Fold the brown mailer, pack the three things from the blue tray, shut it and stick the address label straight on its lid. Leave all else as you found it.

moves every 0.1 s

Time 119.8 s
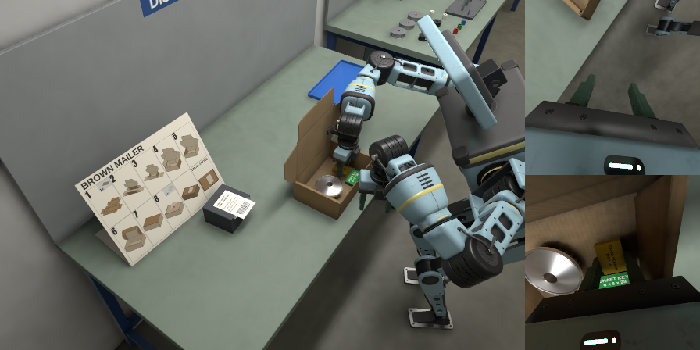C545 R573769520500600500555500583039e606705589 L581727442502600501599499488060e619699381

R500507500
hold
hold
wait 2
R500474500
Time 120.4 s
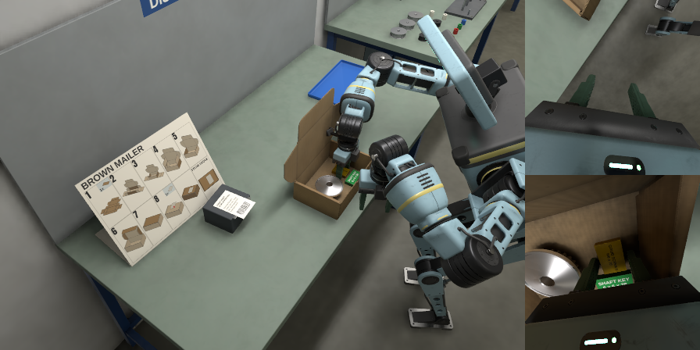C545 R573770520500600500555500583051e606706589 L581727442502600501599499488060e619699381

R500448501
R502438503500499500500e508467502
R507445509500496500492
R519463525501489500500
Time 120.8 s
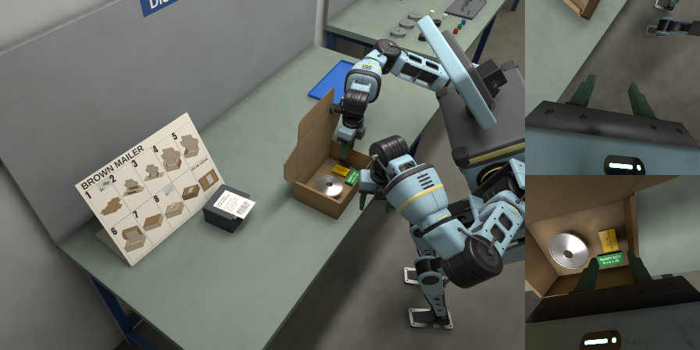C545 R575745523499600500552501586045e609694591 L581727442502600501599499488060e619699381

R530482542501483499485
R536492551500481499500
R537496552500480500494e530502554
R534499552500479500500e534503551
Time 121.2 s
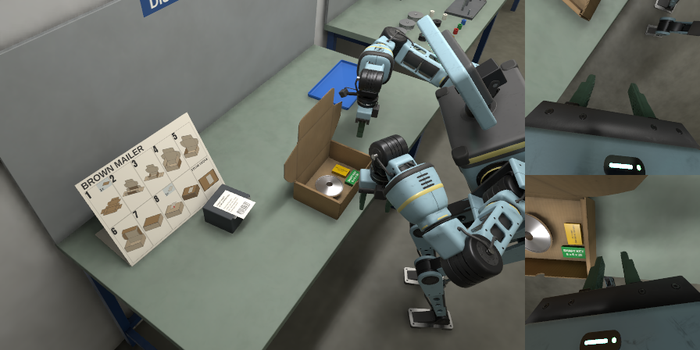C545 R590742545499600500525501597030e619693612 L581727442502600501599499488060e619699381

R531500554501479499500
R524504557501480499500
R518507560500479499500
R514509561500479499500
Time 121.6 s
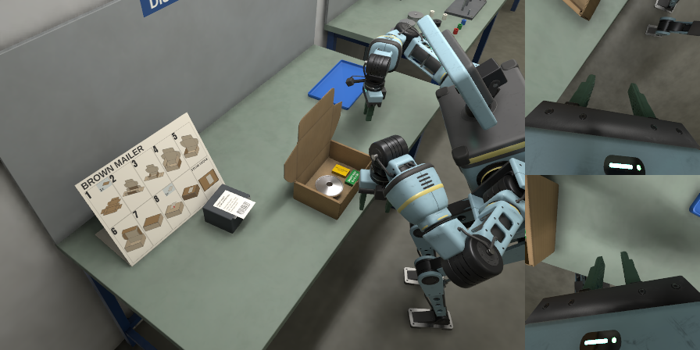C545 R599743570499600499494501600030e636699633 L581727442502600501599499488060e619699381

R513509561501480499500
R512509561501480499500e548516528
R511509561501480500500e549513523
R511509561500480500500
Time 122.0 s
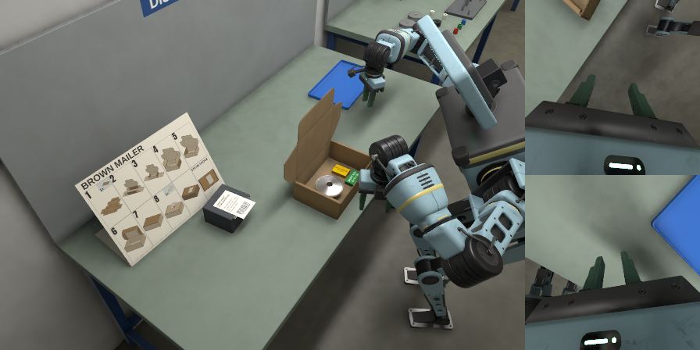C545 R604747596500600500464500593030e657706646 L581727442502600501599499488060e619699381

R511509561500479500500
R511509561501479500500
R511508560501480500500
R511508561501480500500
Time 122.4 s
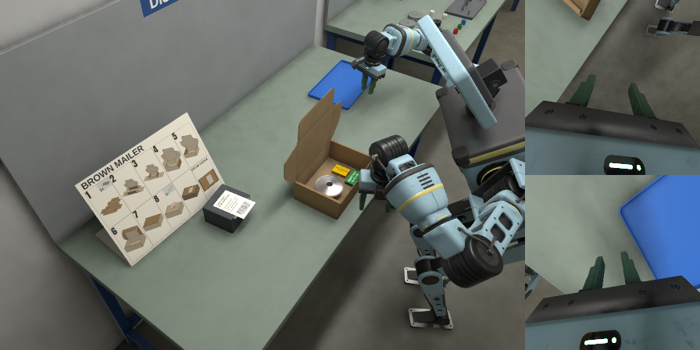C545 R608751623500600499438500578030e676712651 L581727442502600501599499488060e619699381

R511508561501479500500
R511509561501479500500
R510508557501481500500
R507506539501487500500
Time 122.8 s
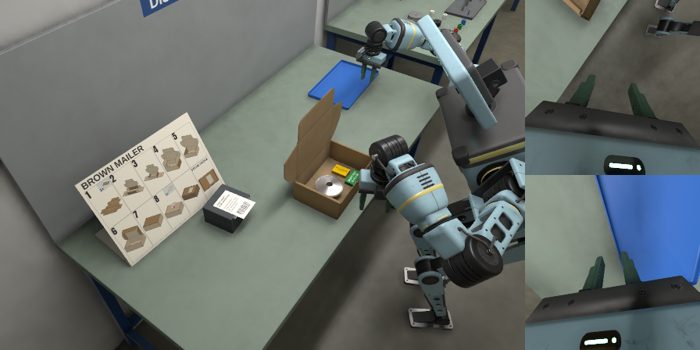C545 R613754648500600500418500558030e687715652 L581727442502600501599499488060e619699381

R502503519501493500500
hold
R499500501
hold
hold
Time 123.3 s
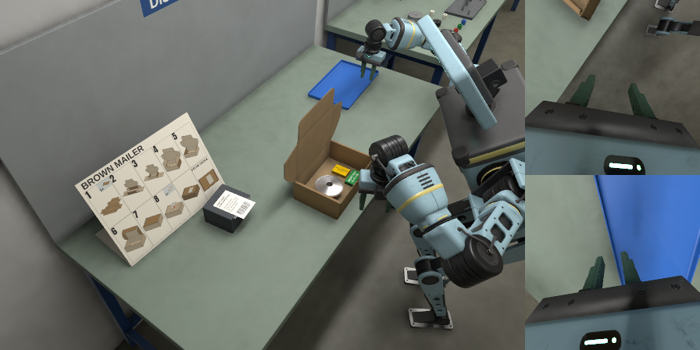C545 R613755650500600500416500554030e688715652 L581727442502600501599499488060e619699381

R498521502500499500500
R497541503500498500500
R499540502
R500527501
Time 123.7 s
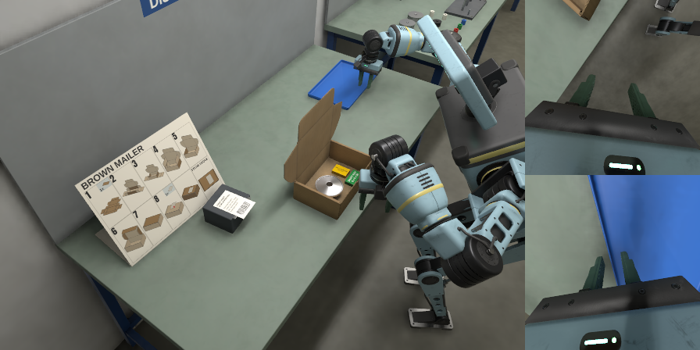C545 R612767651501600500415500553030e689717652 L581727442502600501599499488060e619699381

R500514500
hold
hold
R500499500500500500494
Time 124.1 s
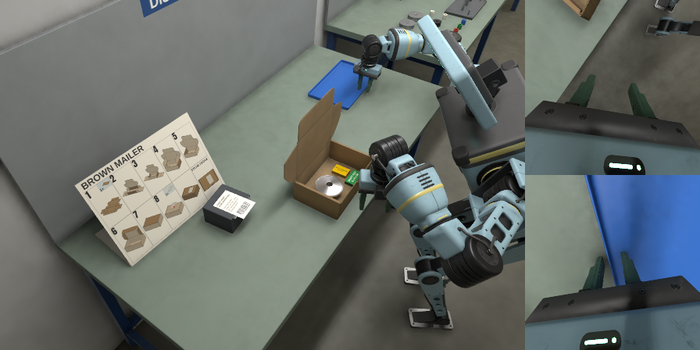C545 R612771651500600500415500553030e689717652 L581727442502600501599499488060e619699381

hold
R500500500500500500494
hold
R500500500500500500494
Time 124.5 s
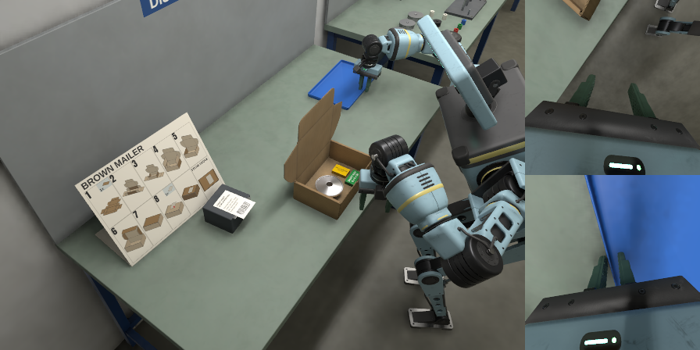C545 R612771651500600500415500553020e689717652 L581727442502600501599499488060e619699381

hold
R500500500500500500495
hold
R500500500500500500497
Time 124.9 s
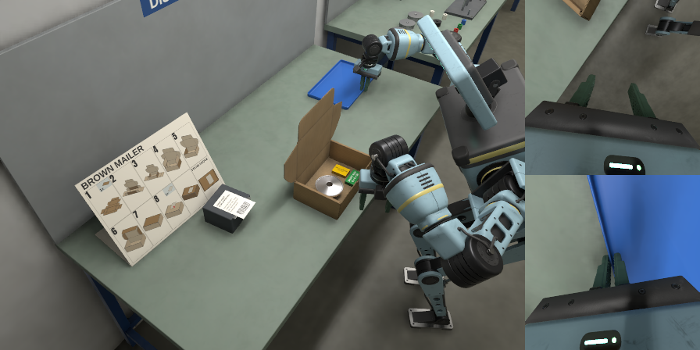C545 R612771651500600500415500553008e689717652 L581727442502600501599499488060e619699381

hold
R500500500500500500497
hold
hold
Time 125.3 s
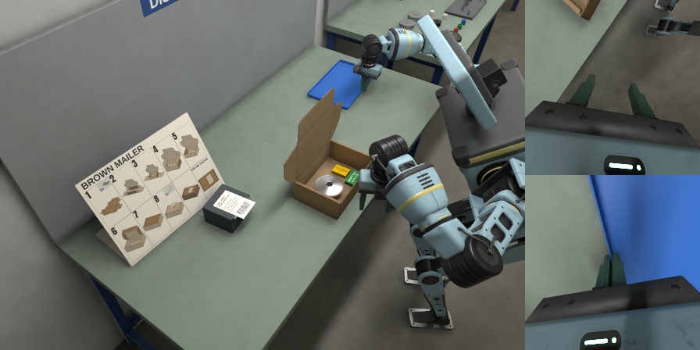C545 R612771651500600500415500553003e689717652 L581727442502600501599499488060e619699381

R491500506500500500504
R481500512
R471500518
R464500523
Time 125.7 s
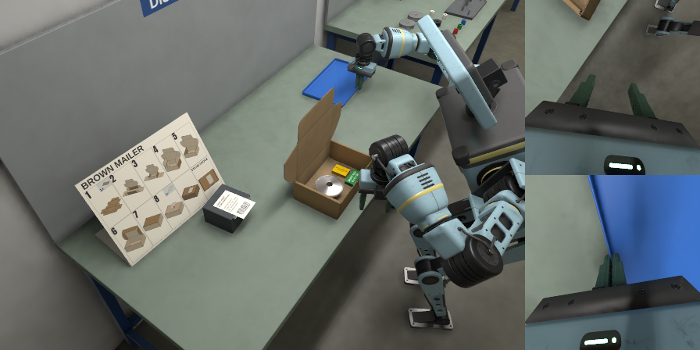C545 R605771656500600500415500553003e682717652 L581727442502600501599499488060e619699381

R462500524500501501500
R462500524
R461500525
R462500524500500501500
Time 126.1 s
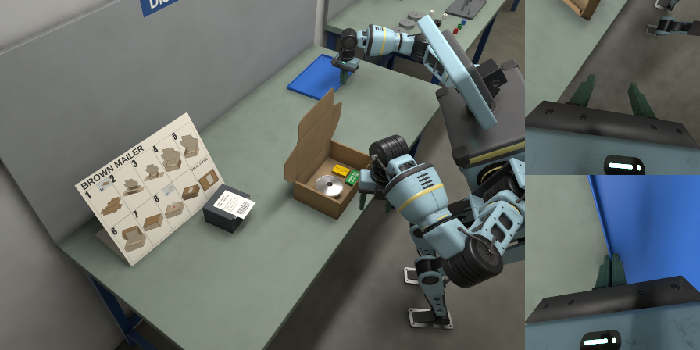C545 R589771667501600500416500554003e663718649 L581727442501600501599499488060e619699381

R468500520e459497487
R476500515500500501525
R487500509
hold
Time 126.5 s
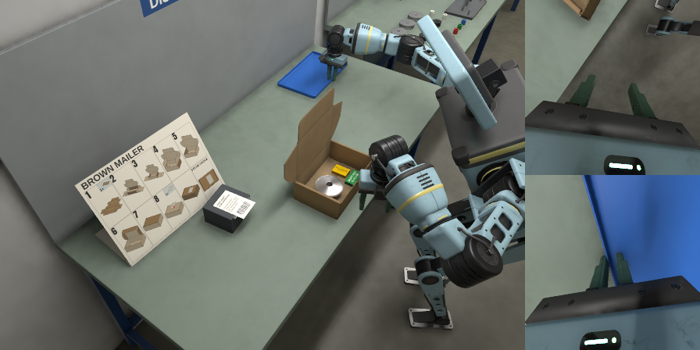C545 R578771673500600500416500554023e649717644 L581727442502600501599499488060e619699381

hold
hold
hold
R501476496
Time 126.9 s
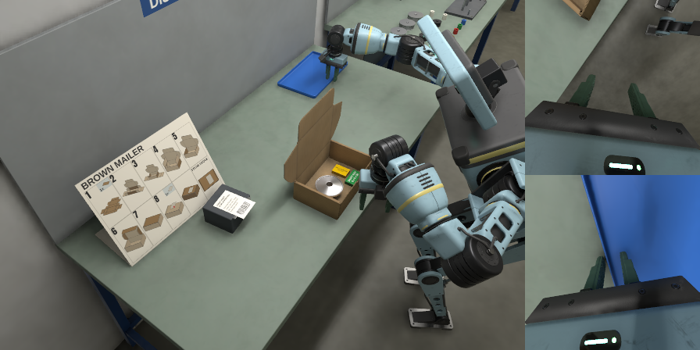C545 R578771673500600500416500554028e650717644 L581727442502600501599499488060e619699381

R503454489500500500505
R506452475500496500500
R509464461500493500505
R511473452500491499500e518493507
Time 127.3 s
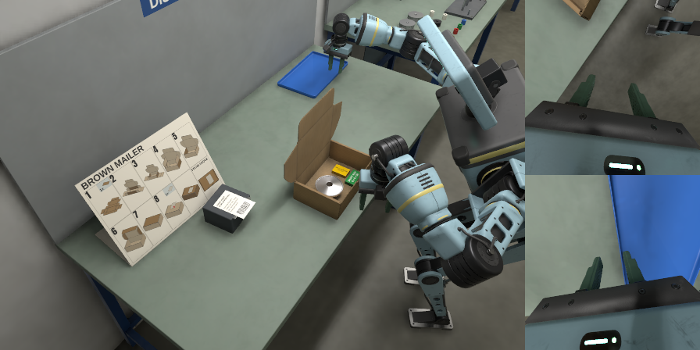C545 R581753663499600500413499550038e655712646 L581727442502600501599499488060e619699381

R513479449500491499504e516494504
R513482447500491499500e513495503
R513482445499491500505
R513482445499491500500
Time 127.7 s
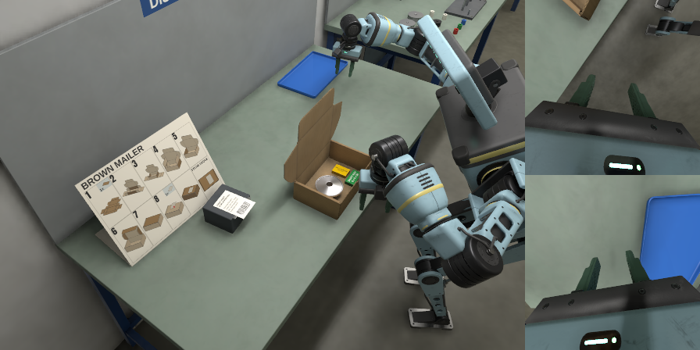C545 R586744640499600501407499538047e660710648 L581727442502600501599498488060e619699381

R512482446499491499504
R512482446499491499500
R512482445499491499505e489490495
R513482446499491499500e487489494
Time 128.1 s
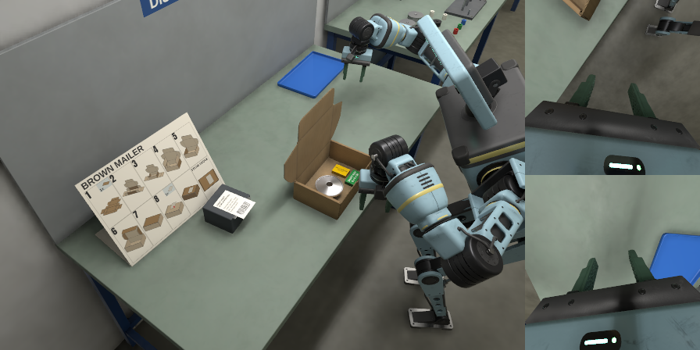C545 R592736617499600501403499525056e658707647 L581727442502600501599498488060e619699381

R513481446499491499504e484487492
R512481446499491500500
R511483449500492500500
R507490468500495499500
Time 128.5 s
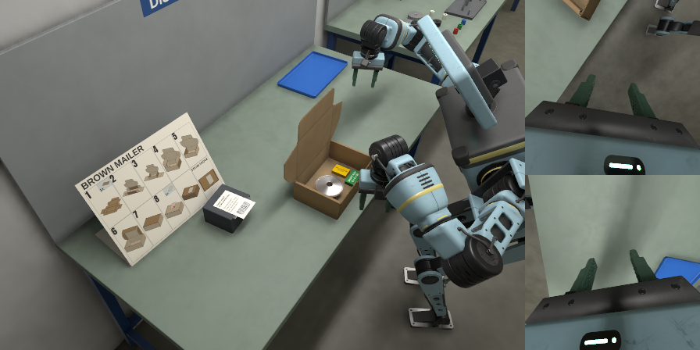C545 R597728595499600501401499513060e650702643 L581727442502600501599499488060e619699381

R503497488499498499500
hold
hold
hold
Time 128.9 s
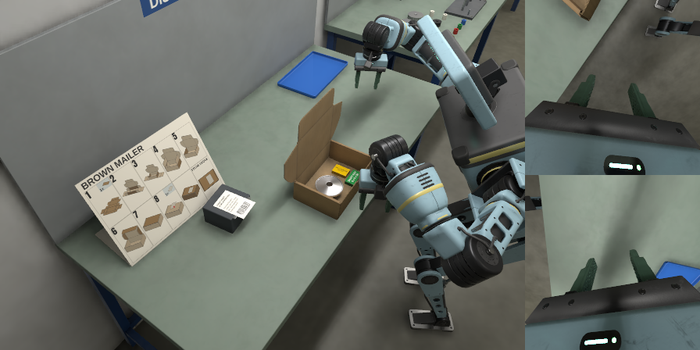C545 R598727592500600500401500511060e649701642 L581727442502600501599499488060e619699381

B500502498
B499506495
B499510492
B498514489
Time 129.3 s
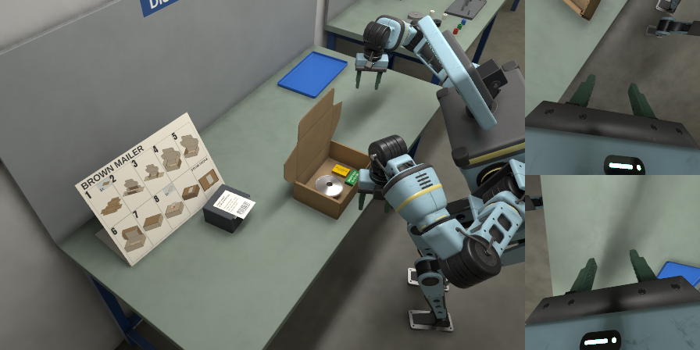C545 R599727591500600500401500512060e651701640 L580727441502600500599499486060e617699380

B498517486
B498520483
B497523480
B497527477
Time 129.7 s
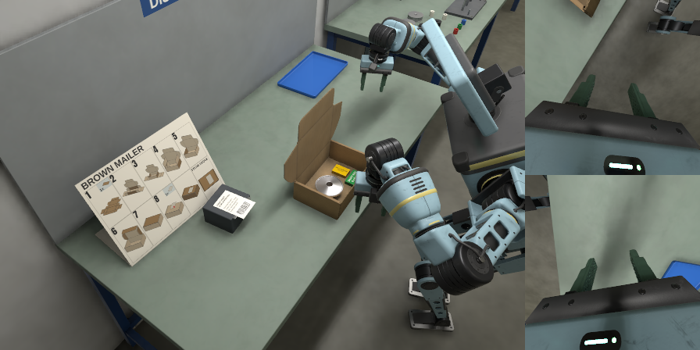C545 R604727587500600500401500517060e658701634 L577727439502600500598498481060e611699376

B497530475
B497532473
B496534471
B496535470
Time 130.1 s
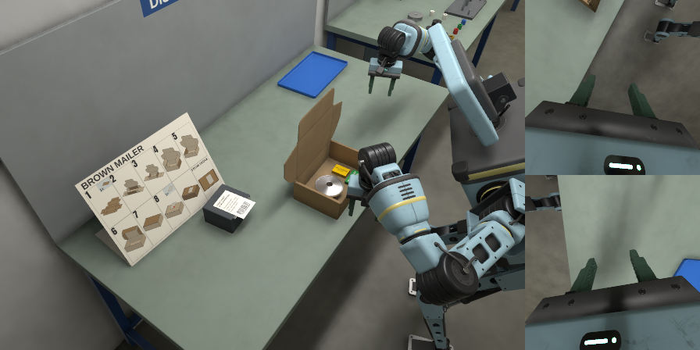C545 R610727582500600500403500524060e668701623 L573727435502600500597498475060e601699369

B496537468
B496538468
B496539468
B496539467
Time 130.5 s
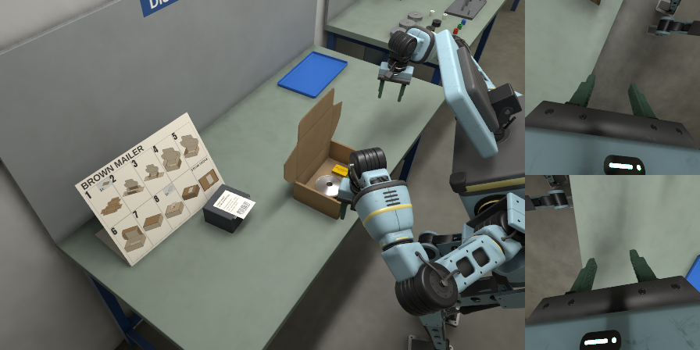C545 R618727572500600500406500534060e679701609 L566727431502600500593498464060e588699363

B496538467
B496538468
B496537469
B496535470
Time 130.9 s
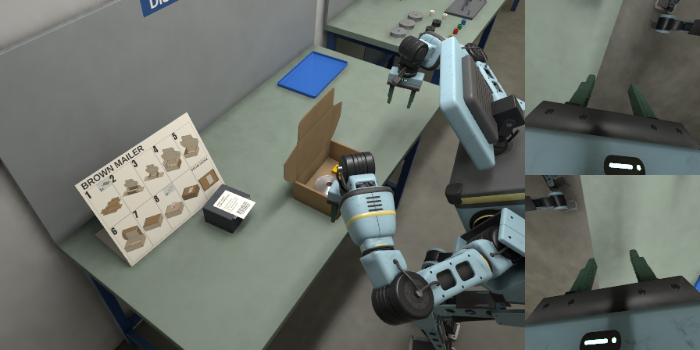C545 R624727565500600500409500542060e689701594 L560727428502600500590498456060e574699358

B497533471
B497531473
B497529476
B497526479
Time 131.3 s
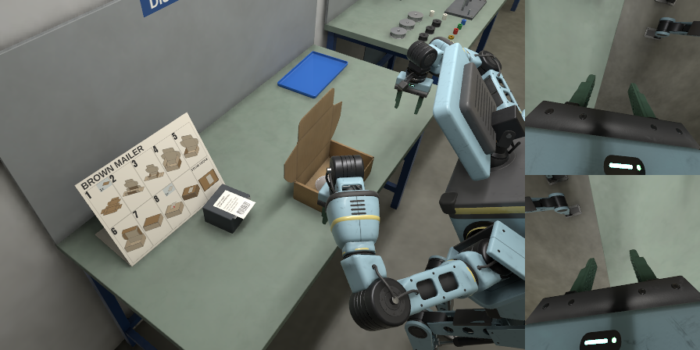C545 R629727556500600500414500551060e696701581 L552727425502600500586498448060e562699355

B497523481
B497519483
B498516486
B499512490
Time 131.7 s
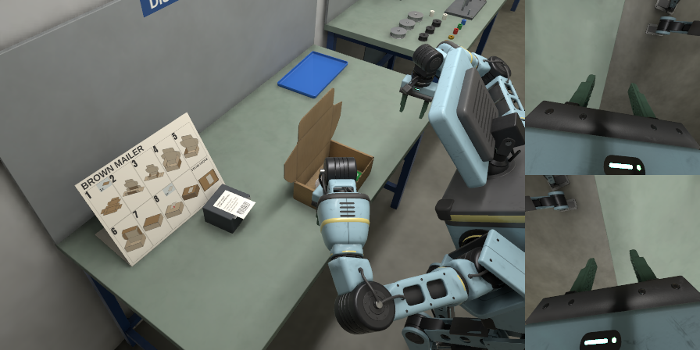C545 R632727550500600500416500555060e700701572 L549727424502600500583499444060e555699353

B499508493
B499504496
hold
hold
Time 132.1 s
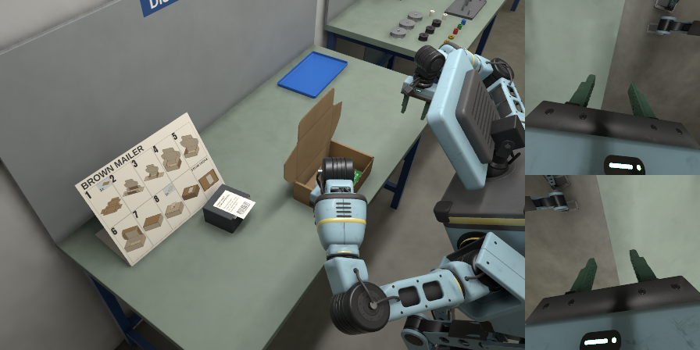C545 R633727549500600500417500556060e701701569 L548727424502600500582499443060e553699353

hold
hold
hold
hold
R475497496493500505500 L499486522506500496500
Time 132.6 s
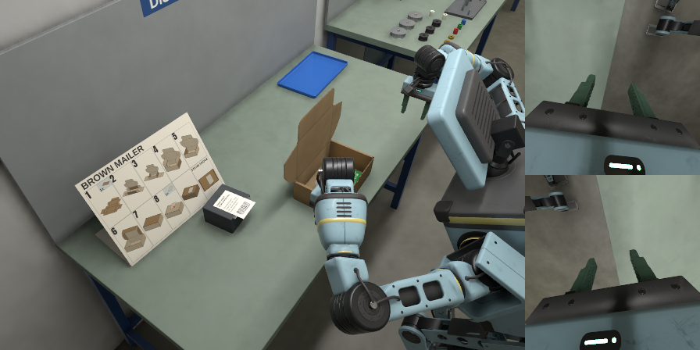C545 R633727549500600500417500556060e701701569 L548727424502600500582499443060e553699353

R449493492486500510496 L499471544512499492500
R438493492483500511500 L498466553515499490500
R438493492483500512495 L498465553515499490500
R440491494483500512500e466503496 L499465552515499490500e497488534
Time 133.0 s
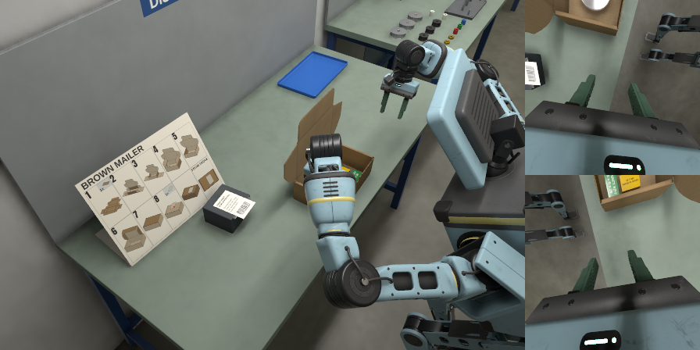C545 R609724545485596477417501556054e687702569 L547713445514597519583499444060e550694366

R441489501483500513500e467503494 L498466553516499490500e498489534
R444485513483500513500e467505493 L493467554516499490500e499492536
R450484523483500513497e467505491 L488471552515499490500e500495537
R461485527485500511500 L485478545513499491500e501498535
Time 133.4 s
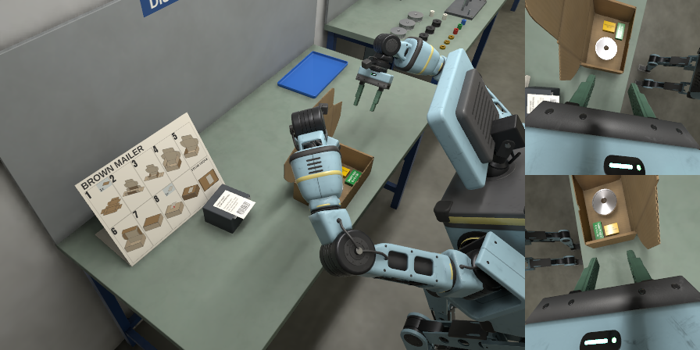C545 R586718550470583454417501556051e672703565 L543699467528587541583499445060e549690383

R469486526488500509500 L483483538512499493500e502499530
R473486523490500508500 L481485534511499494500
R482491515494501505500 L480486533510499494500
R491496508497501503500 L480487534510499493500
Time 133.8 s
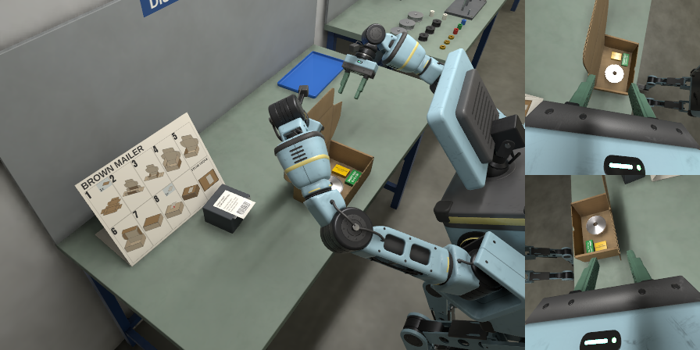C545 R574713559462572442417501556051e660702560 L535692483536576554584499445060e551689397

R496498505 L482488532510499494500
R498499503499500501500 L487492523507499496500
L493496512504499498500
L496498504
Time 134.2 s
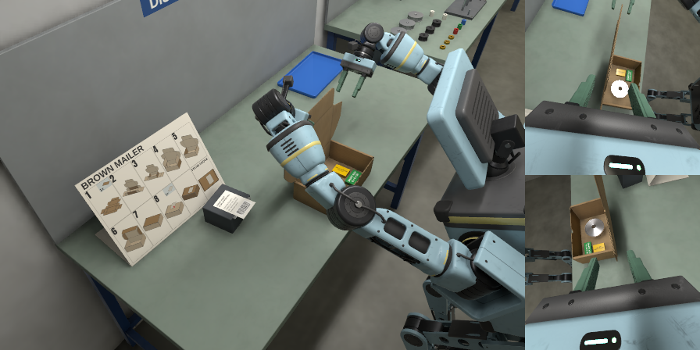C545 R573712560460570441417500556051e658702559 L529688493540567562584499446060e555688410

hold
L500500500
hold
hold
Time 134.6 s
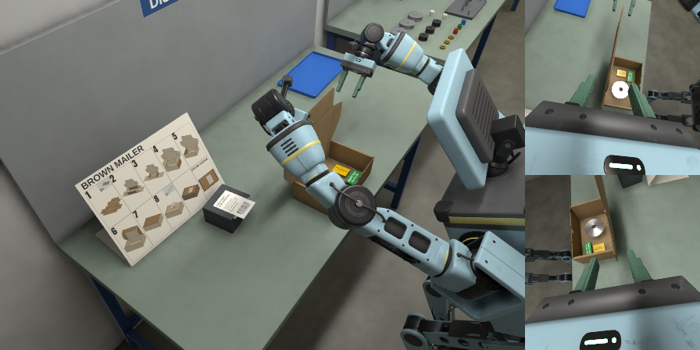C545 R573712560460570441417500556051e658702559 L529688493540567563584500446060e555688411

hold
R492514488500500500490 L509514514500500500490
R484527477500500500485 L517528527500500500484
R483529478 L517530527e494516503
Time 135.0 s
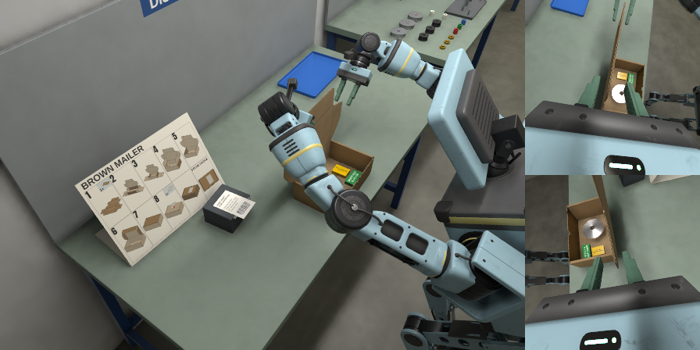C545 R569720554460571441417500556036e658706559 L533695500540567562584500446044e554692411

R488521483 L513521519e497510500
R494510490 L507510509
L502503503
R500500500
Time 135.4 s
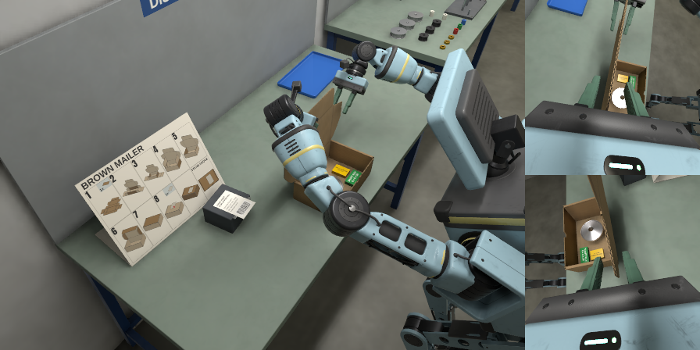C545 R567724551460570441417500556036e658709559 L536699504540567563585500447044e553695411

R500500500500500500464 L500500500500500500460
L500500500500500500460
L500500500500500500465
hold
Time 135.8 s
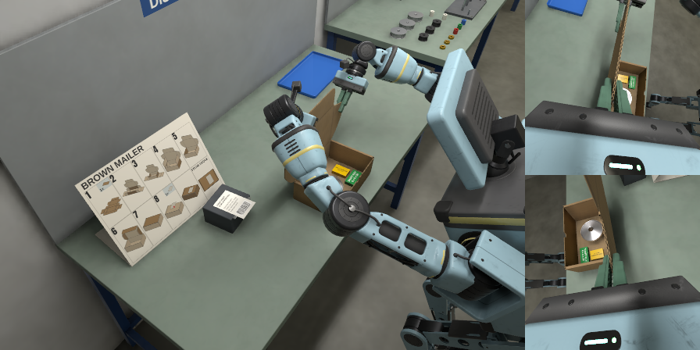C545 R567724551460571441417500556003e658709560 L536699504540567563584500446003e553695412

hold
L500500500
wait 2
L502500499506500509500
L505500497511500517500
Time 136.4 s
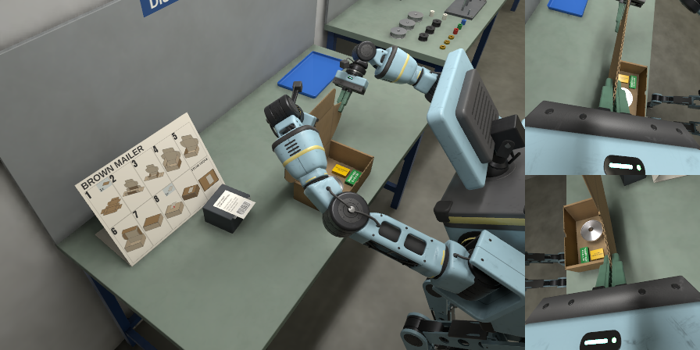C545 R567724551460571441417500556002e658709559 L536699504537567564584506446002e552696409

L506501495515499522500
L507502494516499525500
L507504495518500527500e492509455
Re501498500 L507505495519500529500e494510458
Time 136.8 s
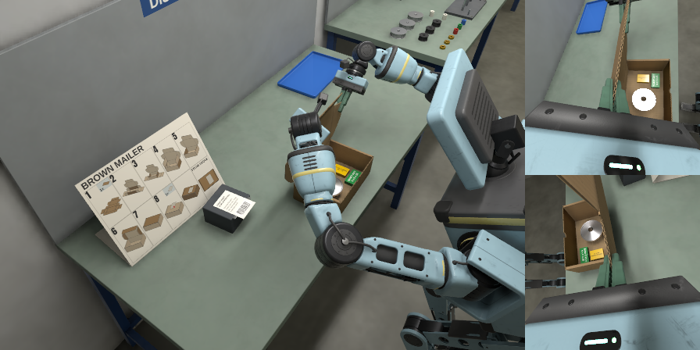C545 R567724551460571442417499556002e658710560 L540701501514559579575546452002e547700390

L506507495519500530500
L505508496519499530500
L504510496519499530500
L503509497518500528500
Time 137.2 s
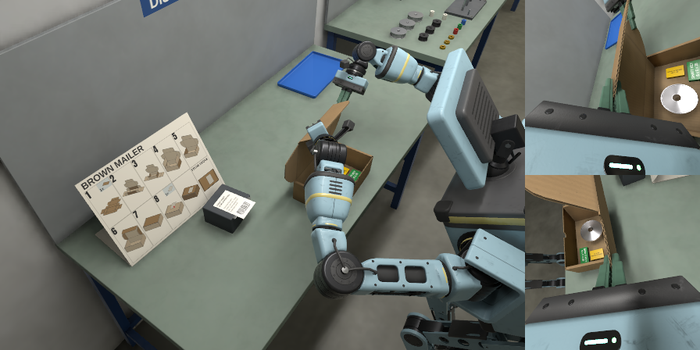C545 R567724551460571442417499556002e658709560 L543704499492536593546584472002e546708375

L502509498516500526500e499531485
L502510499517499526500e500547493
L500510500517499527500e503557498
L498510501518499528500
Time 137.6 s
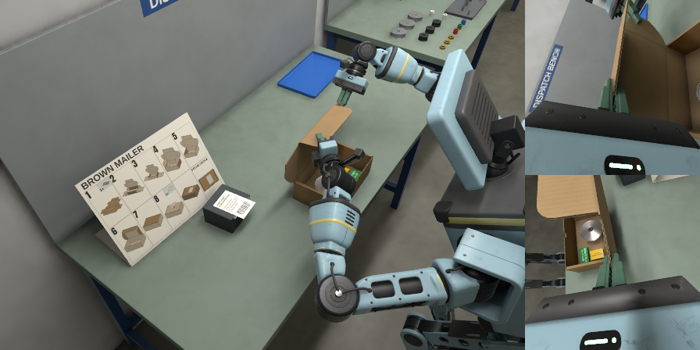C545 R567724551460571442417499556002e658709560 L545708498484506599509600495002e546726371

L498510501517499526524
L498506500510499516500
L498502497501499502523
L500495482492499489500
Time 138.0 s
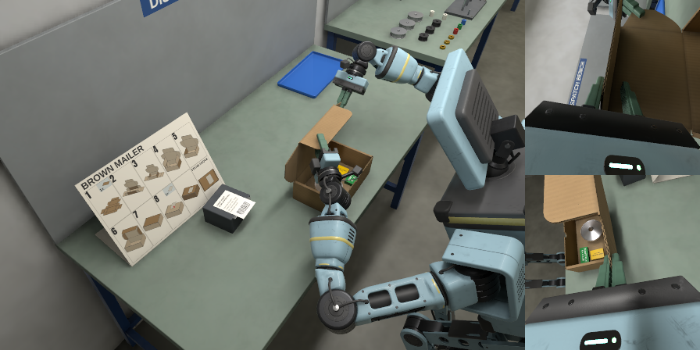C545 R567724551460571442417499556002e658709560 L545711498485487598484598510031e549740371

L502491465486499480503
L499492462485499478500
L494496470485500479500
L489498477485500479500
